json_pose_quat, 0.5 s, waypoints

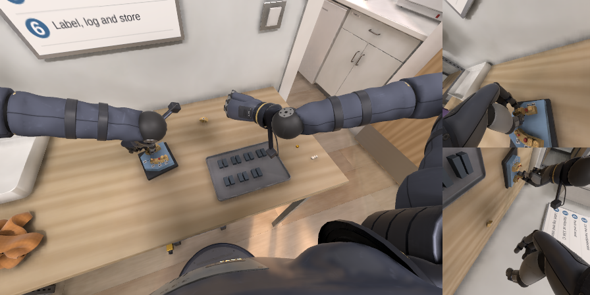R 548 -188 166, 89 -26 -37, 27 96 -3, 21, tips 15 22 125, 15 72 126, 6 44 74, -10 41 66, -21 39 59. L 515 135 58, 2 2 -100, -72 -70 -3, 3, tips 16 -35 124, 16 -60 126, 7 -45 63, -10 -43 56, -22 -42 51. Base. Camera 120 -18 551, 56 -15 -81, -26 -97 0
{"right": {"position": [0.548, -0.188, 0.166], "rotation": [0.555, 0.102, 0.821, -0.089], "gripper": 0.021, "thumb": [0.015, 0.022, 0.125], "index": [0.015, 0.072, 0.126], "middle": [0.006, 0.044, 0.074], "ring": [-0.010, 0.041, 0.066], "little": [-0.021, 0.039, 0.059]}, "left": {"position": [0.515, 0.135, 0.058], "rotation": [0.012, -0.921, 0.390, -0.005], "gripper": 0.003, "thumb": [0.016, -0.035, 0.124], "index": [0.016, -0.060, 0.126], "middle": [0.007, -0.045, 0.063], "ring": [-0.010, -0.043, 0.056], "little": [-0.022, -0.042, 0.051]}, "base": [0.000, 0.000, 0.000]}

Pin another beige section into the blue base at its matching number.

{"right": {"rotation": [0.554, 0.103, 0.822, -0.088], "thumb": [0.016, 0.022, 0.125], "index": [0.015, 0.073, 0.126], "ring": [-0.010, 0.040, 0.065]}, "left": {"position": [0.517, 0.134, 0.053], "rotation": [0.014, -0.921, 0.390, -0.006], "gripper": 0.000, "thumb": [0.016, -0.046, 0.120], "index": [0.018, -0.047, 0.121], "little": [-0.022, -0.042, 0.050]}}
